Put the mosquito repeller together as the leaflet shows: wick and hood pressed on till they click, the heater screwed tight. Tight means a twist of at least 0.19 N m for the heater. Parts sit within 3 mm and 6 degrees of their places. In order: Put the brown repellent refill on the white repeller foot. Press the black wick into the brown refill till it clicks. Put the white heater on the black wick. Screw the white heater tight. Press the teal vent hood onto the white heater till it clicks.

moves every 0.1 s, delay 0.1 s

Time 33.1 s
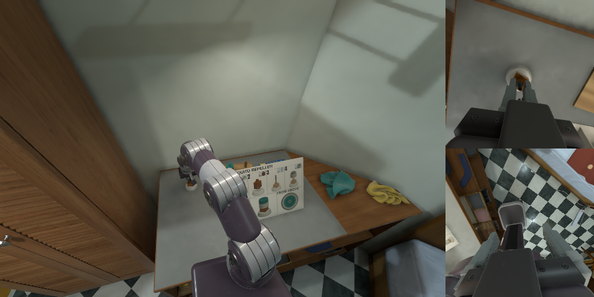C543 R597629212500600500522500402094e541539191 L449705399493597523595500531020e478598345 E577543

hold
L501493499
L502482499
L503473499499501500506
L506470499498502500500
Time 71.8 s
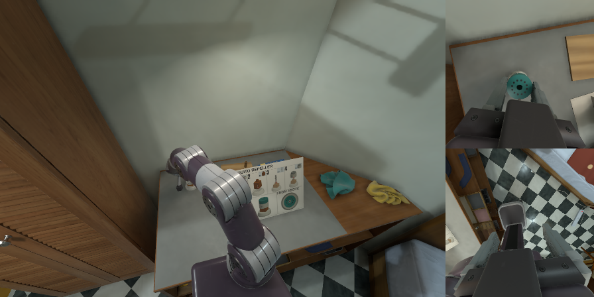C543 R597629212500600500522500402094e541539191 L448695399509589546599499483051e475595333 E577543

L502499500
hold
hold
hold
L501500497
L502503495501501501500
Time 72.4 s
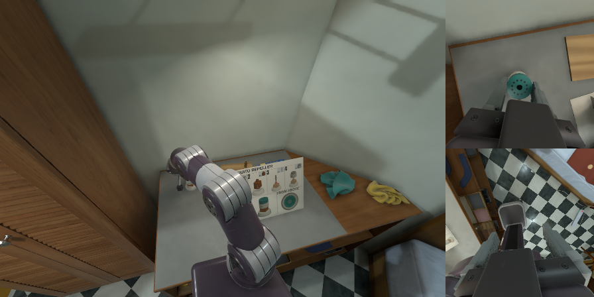C543 R597629212500600500522500402094e541539191 L449695399509589546599499483051e475596333 E577543

L502504495
L502504496
L501503498
L501502500
L501500502
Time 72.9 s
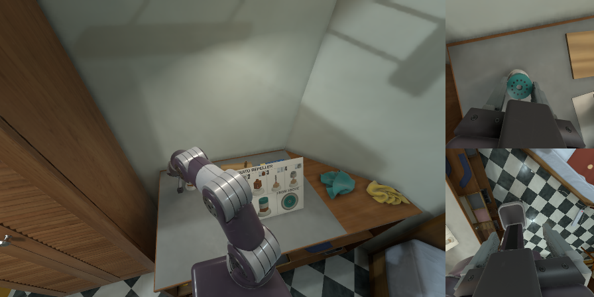C543 R597629212500600500522500402094e541539191 L449697397509588546598500482051e475597333 E577543

L502499503
L502500504499500500500
L501500502496500501500
L501501501492500502500
L502502500489500502500
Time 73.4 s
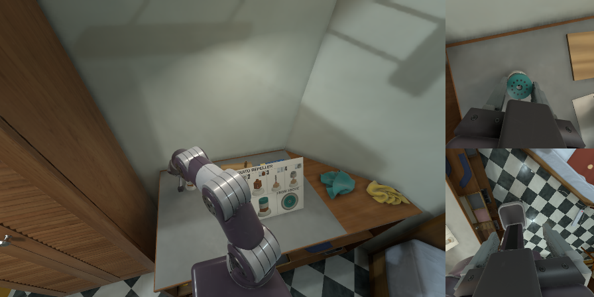C543 R597629212500600500522500402094e541539191 L449698399508590543598500482051e475597336 E577543

L502503500487500502500
L501503499488500502500
L500502498490500502500
L500501498
L500501498
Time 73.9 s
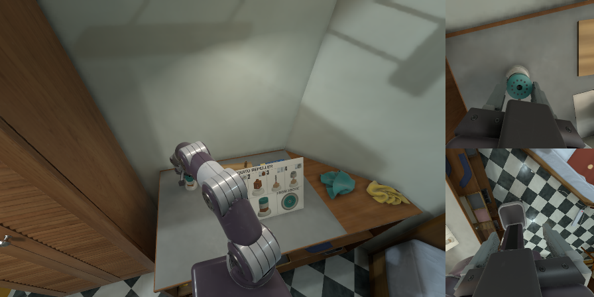C543 R597629212500600500522500402094e541539191 L449700399505597524598499482051e476598341 E577543

L501501499500500501500
L501502500
L501503500
L501503499
L501499499
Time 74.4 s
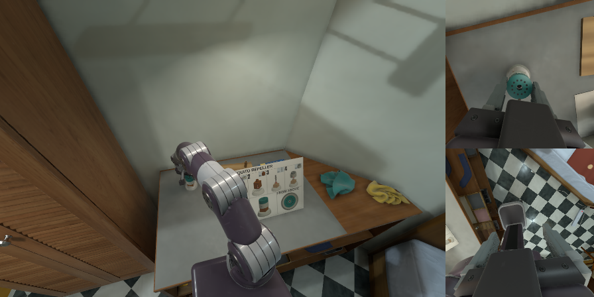C543 R597629212500600500522500402094e541539191 L449701399504597524598500482051e476599342 E577543

hold
hold
hold
hold
hold
L501499498500500500515
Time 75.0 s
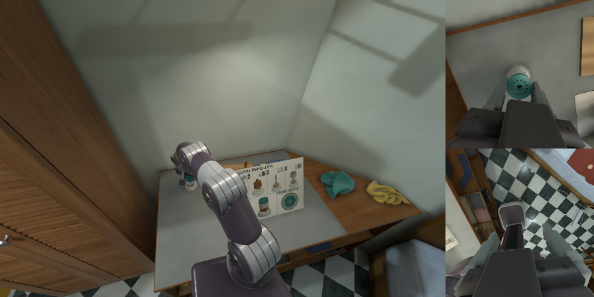C543 R597629212500600500522500402094e541539191 L449701399504597524598500482051e476599342 E577543

hold
hold
hold
L500497500
L500490500
L501481499
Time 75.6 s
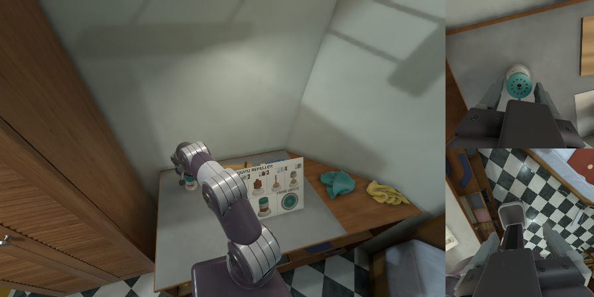C543 R597629212500600500522500402094e541539191 L449700399505597523598500482066e476598341 E577543

L504474495
L507471491
L510468486
L512467482
L510472483
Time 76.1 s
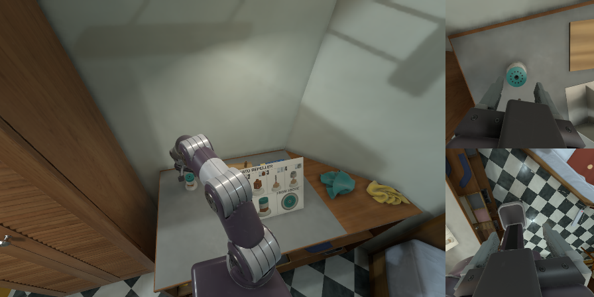C543 R597629212500600499522500402094e541539191 L452686395504597524598500483066e480583336 E577543

L507479486
L504488491
hold
hold
hold
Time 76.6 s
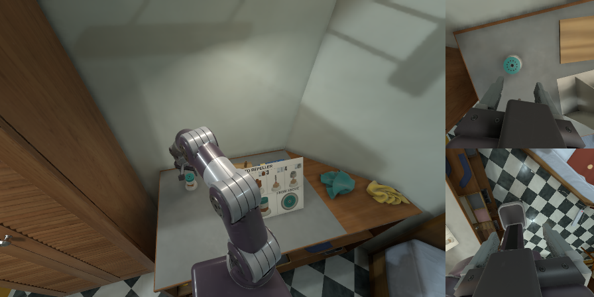C543 R597629212500600500522500402094e541539191 L454679390504597524598500482066e482578333 E577543

hold
hold
hold
hold
hold
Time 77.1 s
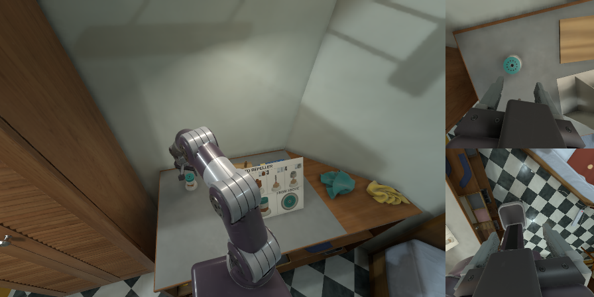C543 R597629212500600500522500402094e541539191 L454679390505597524598500482066e482578333 E577543

hold
hold
hold
hold
hold
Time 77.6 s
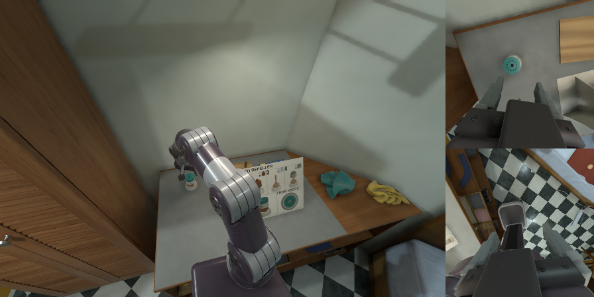C543 R597629212500600500522500402094e541539191 L454679390505597523598500482066e482578333 E577543

done
